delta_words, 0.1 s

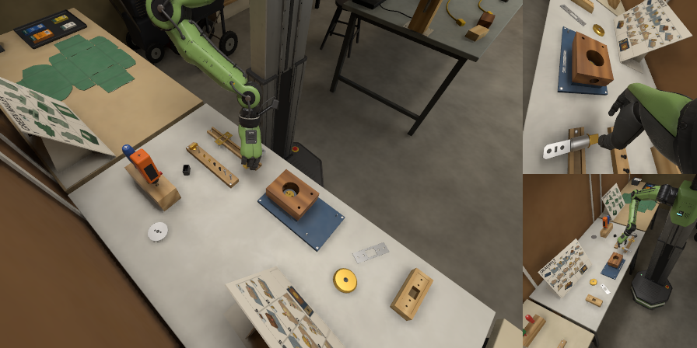R -32 716 521, -17 98 14, 15 17 -98, 27, tips 15 17 125, 15 76 125, 6 43 75, -10 40 66. Base. Camera 806, 0 84 54, 100 -1 0

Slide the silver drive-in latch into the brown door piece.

R left 2 down 6 away 5 tipaway 1 ccw 9 tipright 2 close 1t500500500i500500500m500500500r500500500
